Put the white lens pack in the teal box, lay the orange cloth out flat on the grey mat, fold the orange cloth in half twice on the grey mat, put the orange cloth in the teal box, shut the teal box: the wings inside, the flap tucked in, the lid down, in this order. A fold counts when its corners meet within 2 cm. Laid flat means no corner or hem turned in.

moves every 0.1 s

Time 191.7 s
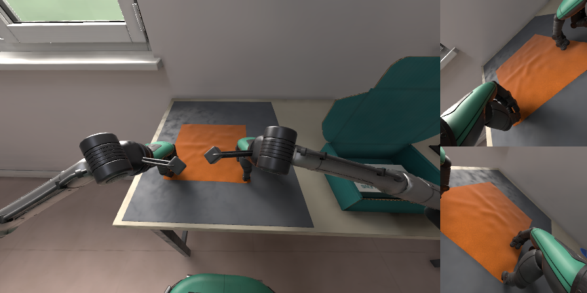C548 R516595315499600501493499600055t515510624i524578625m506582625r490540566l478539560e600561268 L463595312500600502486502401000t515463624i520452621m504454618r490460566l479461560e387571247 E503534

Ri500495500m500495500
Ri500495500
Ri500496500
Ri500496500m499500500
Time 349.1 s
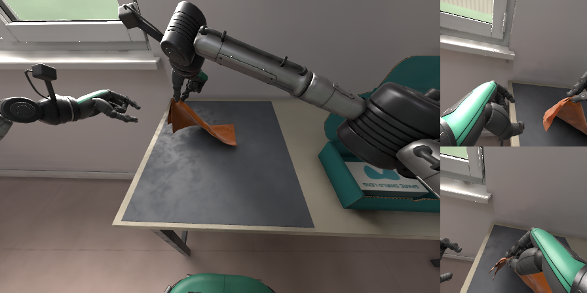C548 R469557351459590510525501597000t515538625i525547625m502546625r490543556l478542551e560536291 L432570348573564522522508403028t515483624i515423626m507457575r490460567l478462560e377557234 E503534

L509501491502486494500
L510501492502485494500
L510501494502485494500
L510501496502485494500
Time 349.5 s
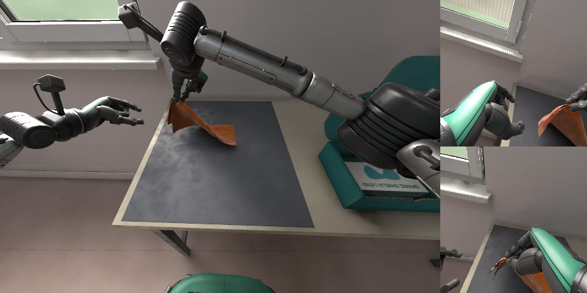C548 R469557351459590510525501597000t515538625i525547625m502546625r490543556l478542551e560536291 L436570345572557540543509410028t515483624i515423626m507457575r490460567l478462560e380565227 E503534

L512502497502485495500
L515503498502484495500
L517502499502484495500
L519503499502485495500
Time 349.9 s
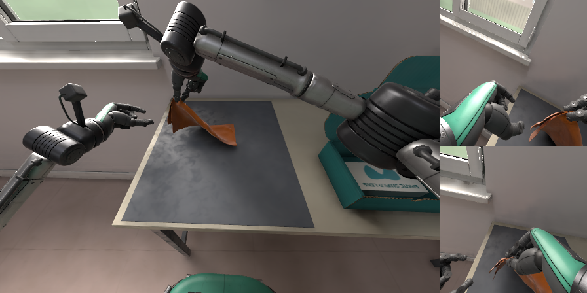C548 R469557351459590510525501597000t515538625i525547625m502546625r490543556l478542551e560536291 L442571345564550558564507423028t515483624i515423626m507457575r490460567l478462560e391581228 E503534

L521504498503485495500
L522504498503485495500e538530506
L520504498502486495500
L517504498502489496500
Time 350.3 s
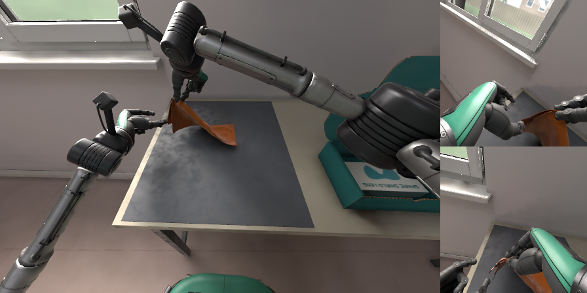C548 R469557351459590510525501597000t515538625i525547625m502546625r490543556l478542551e560536291 L451572345554543573580503439028t515483624i515423626m507457575r490460567l478462560e407594230 E503534

L513503499501492497500
L508502500501494498500
L504501500
L502501499500499500500
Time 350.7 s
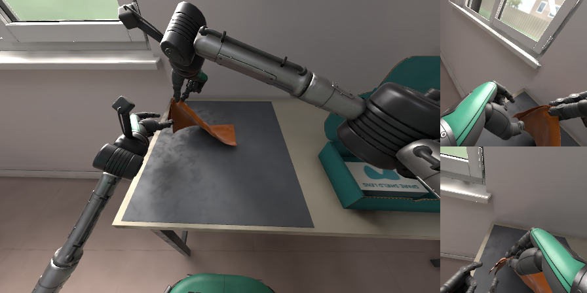C548 R469557351459590510525501597000t515538625i525547625m502546625r490543556l478542551e560536291 L455573345548540578585502447028t515483624i515423626m507457575r490460567l478462560e415598231 E503534

hold
hold
L501500501
L502501503
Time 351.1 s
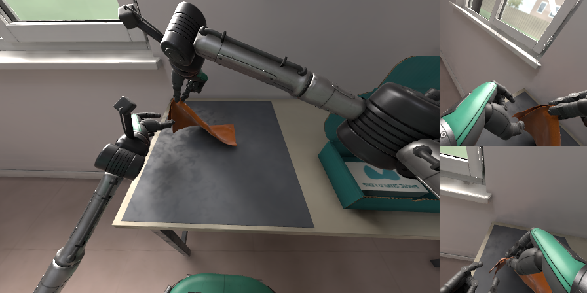C548 R469557351459590510525501597000t515538625i525547625m502546625r490543556l478542551e560536291 L455573345548540578585502447028t515483624i515423626m507457575r490460567l478462560e415599231 E503534

L503502504
L504503505
L506503507
L507504509e503500508
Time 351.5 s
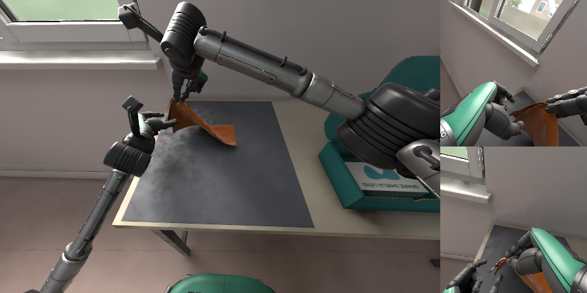C548 R469557351459590510525501597000t515538625i525547625m502546625r490543556l478542551e560536291 L457575348548540578585502447028t515483624i515423626m507457575r490460567l478462560e417599233 E503534

L507505509
L507504508
L506503507
L505503506
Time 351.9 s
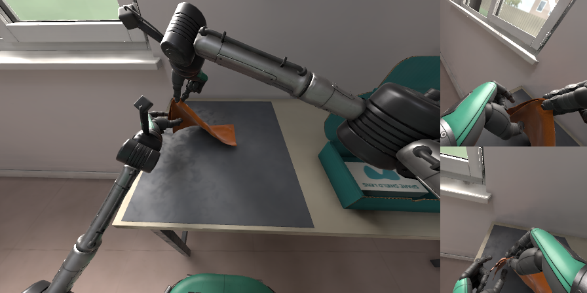C548 R469558351459590510525501597000t515538625i525547625m502546625r490543556l478542551e560536291 L460577351548540578585502447028t515483624i515423626m507457575r490460567l478462560e419599236 E503534

L504503504
L502502502
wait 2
Lt500498500i500503500
Lt500495500i500506500
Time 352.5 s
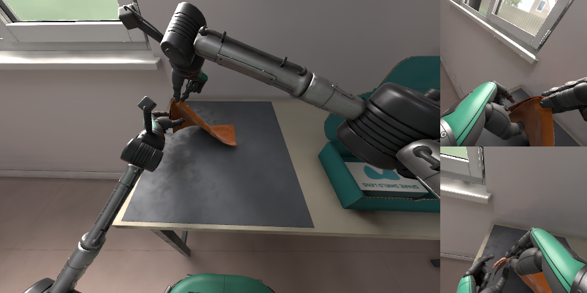C548 R469558351459590510525501597000t515538625i525547625m502546625r490543556l478542551e560536291 L461578352548540578585502447028t515483624i515424626m507457575r490460567l478462560e420600237 E503534

hold
Lt500496500i500506500
Lt500496500i500506500
Li500506500
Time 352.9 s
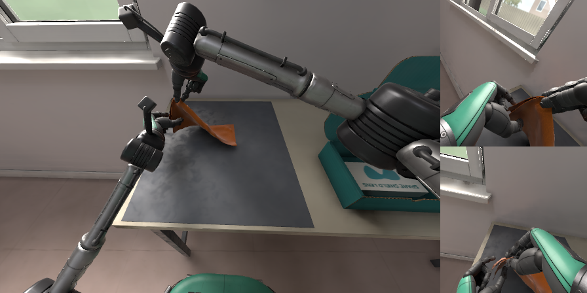C548 R469558351459590510525501597000t515538625i525547625m502546625r490543556l478542551e560536291 L461578352548540578585502447019t515478624i515431626m507457575r490460567l478462560e420600237 E503534

Lt500496500i500506500
Lt499496500i500506500
Lt500496500i501506500
Lt500496500i501506500
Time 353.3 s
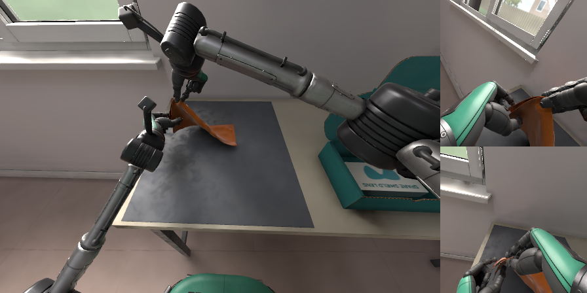C548 R469558351459590510525501597000t515538625i525547625m502546625r490543556l478542551e560536291 L461578352548540578585502447011t515473624i515438626m507457575r490460567l478462560e420600237 E503534

Lt500496500i501506500
Lt500496500i500506500
Lt500495500i501506500
Lt500495500i501506499
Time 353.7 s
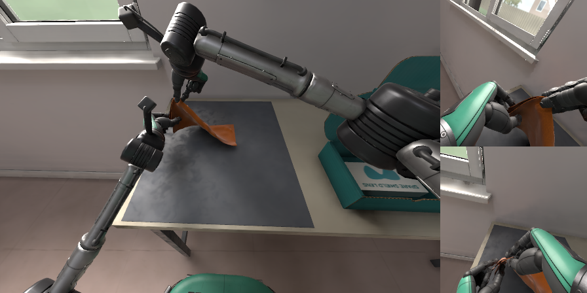C548 R469558351459590510525501597000t515538625i525547625m502546625r490543556l478542551e560536291 L461578352548540578585502447003t515468624i516445626m507457575r490460567l478462560e420600237 E503534

Lt500495500i501507498
Lt500495500i501506498
Lt500495500i500503499
Lt500494500
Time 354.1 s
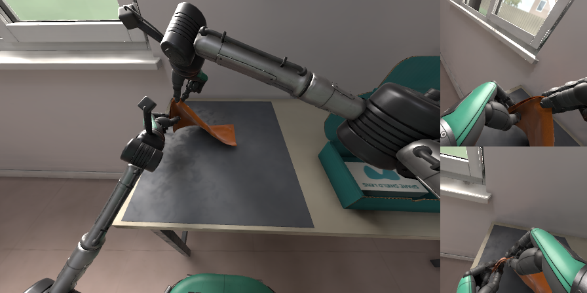C548 R469558351459590510525501597000t515538625i525547625m502546625r490543556l478542551e560536291 L461578352548540578585502447000t515464625i517450625m507457575r490460567l478462560e420600237 E503534

Lt500493499
Lt500492499
Lt501491497i501506498m500500499r500500499
Lt502481493i503516494m500500497r500500497l501499498
Lt503473488i505525488
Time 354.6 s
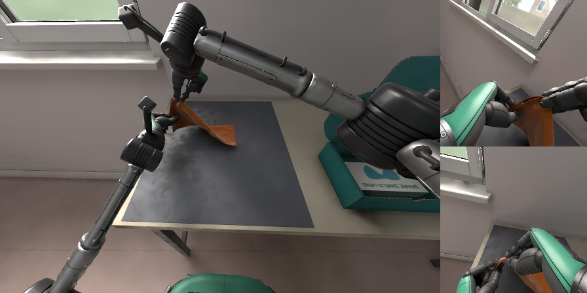C548 R469558351459590510525501597000t515538625i525547625m502546625r490543556l478542551e560536291 L461578352548540578585502447000t515462625i517448626m507457574r490460565l479461559e420600237 E503534

Lt503471487i504527486m500500497r500500497l501499497
Lm500500497r500500497l501500497
Lm500500497r500500497
Lm500500497r500500497l500500498
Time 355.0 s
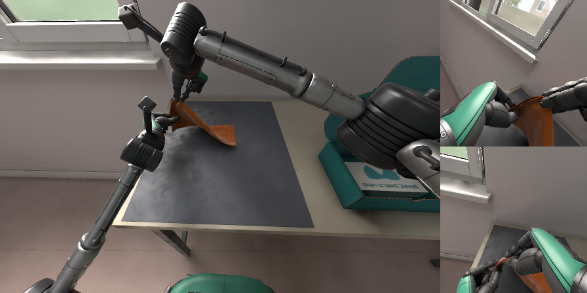C548 R469558351459590510525501597000t515538625i525547625m502546625r490543556l478542551e560536291 L461578352548540578585502447000t514461625i517448626m507456570r490460562l480461556e420600237 E503534

Li504527487m500500497r500500497l500500498
R501498500500499500500 L500498500499502501500m500500497l500500498
R503495501 L500495501499503502500m500500497r500499497l500499498
R505493501500499501500 L500491502498504504500m500500497l500499498
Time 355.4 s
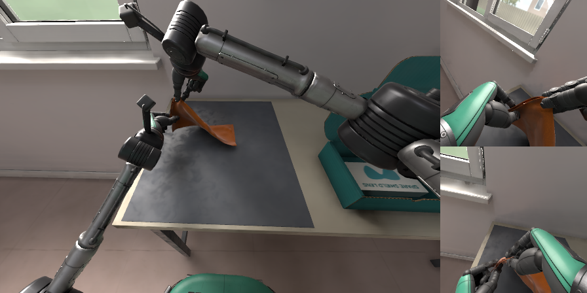C548 R470557351458590510524501597000t515538625i525547625m502546625r490543556l478542551e561536291 L461577352549541577584502445000t514461625i517448626m507456566r490460559l479460553e419599238 E503534

R506492501500499501500 L500489502497506505500
R507490502501498501500 L500486503496508506500m500499498r500499499l500499499
R508489504501498502500 L501484504496509508500l500499499
R510489505500498502500 L501483505495510509500m500499499r499499499e483484522
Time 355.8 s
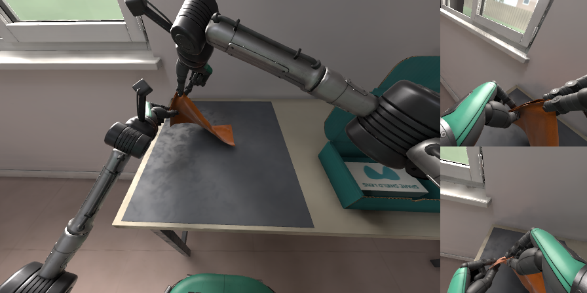C548 R473553352456589509522500598000t515538625i525547625m502546625r490543556l478542551e564535290 L461572354553550569577507436000t514461625i517448626m507456563r490459557l479459552e414595245 E503534

R511491505500498502500 L502484506495510508500r499499499l500499499
R510491506500498502500t503523491 L501483506495510508500
R509491506500498502500 L500483506495510509500r500499499
R509490506500498502500 L500483507496510509500
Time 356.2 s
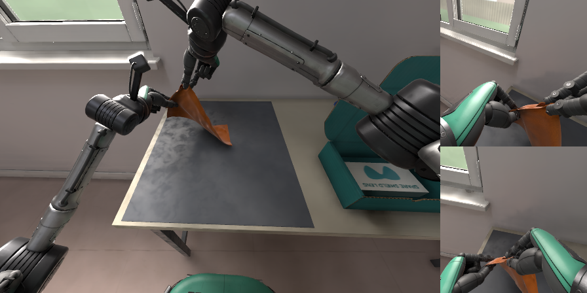C548 R477549355453588508518501598000t515538625i525547625m502546625r490543556l478542551e567535290 L462565356555562556565511425000t514461625i517448626m507455563r490458556l478458551e408588254 E503534

R510491507501498502500 L501484508496510508500
R510491507501498502500 L501484508495510508500
R509491507500498502500 L502483508495509508500
R509491508500498502500 L502484509495509508500
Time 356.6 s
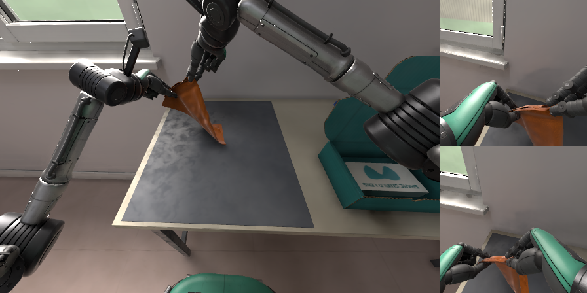C548 R480545358451587507515501599000t515538625i525547625m502546625r490543556l478542551e570535289 L462558359554572544552513415000t514461625i517448626m507455563r490457556l478458551e407580264 E503534

R509492508500498502500e506495499 L502484510495510509500
R509493509501498502500 L502484510496510509500
R509493509501498502500 L503483510496509508500
R509493509500498502500 L504484510495509508500
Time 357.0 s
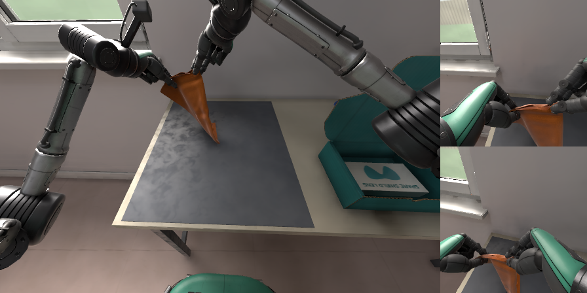C548 R484542362448585506512501599000t515538625i525547625m503546625r490543556l478542551e572534289 L464551363550581531537512408000t514461625i517448626m507455563r490457556l478458551e408571274 E503534

R508493510500498501500 L504484510495510508500
R508492510501498501500 L503484510496510508500
R507492510501498502500 L502484511496509509500
R508493511500498502500 L503484511496509509500
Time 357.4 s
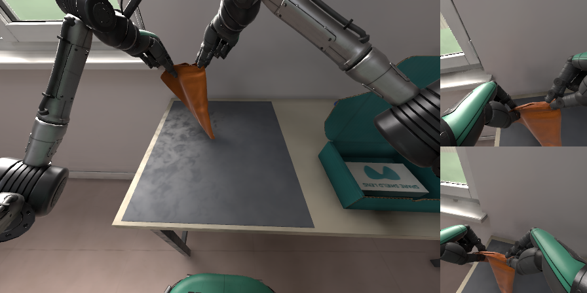C548 R487539366445584505509500600000t515538625i525547625m503546625r490543556l478542551e572533289 L465545367542589517521509403000t514461625i517448626m507455563r490457556l478458551e412561282 E503534

R509493511500498502500 L504484512496509508500
R509494511501498502500 L505485513495509508500
R509494510501498501500 L504485512495509509500
R508495510500498501500 L503486510497508508500
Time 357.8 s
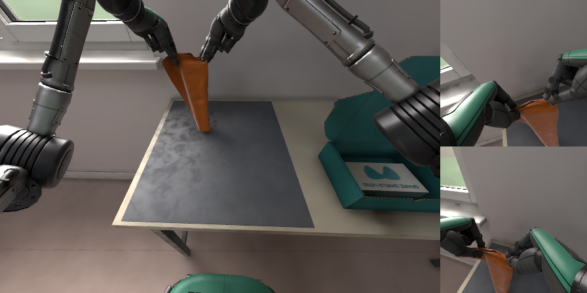C548 R489536371443582503505500600000t515538625i525547625m503546625r490543556l478542551e571533289 L467538371532594505506503400000t514461625i517448626m507455563r490457556l478458551e419549289 E503534

R506495510500499501500 L503488509497507507500
R505497508500499501500 L501490508498505505500
R504498506 L501492506499504504500
hold
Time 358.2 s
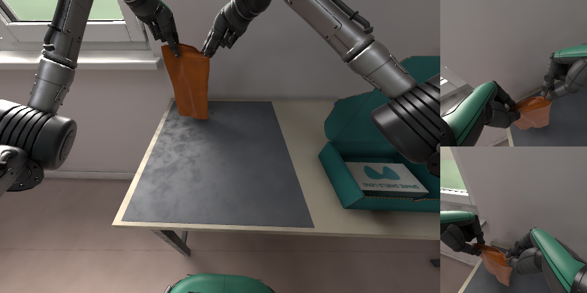C548 R491535374441581502503500600000t515538625i525547625m503546625r490543556l478542551e569532290 L469534374525597499496500400000t514461625i517448626m507455563r490457556l478458551e424541293 E503534

L499498501
R502500500 L498499500500499500500
hold
hold
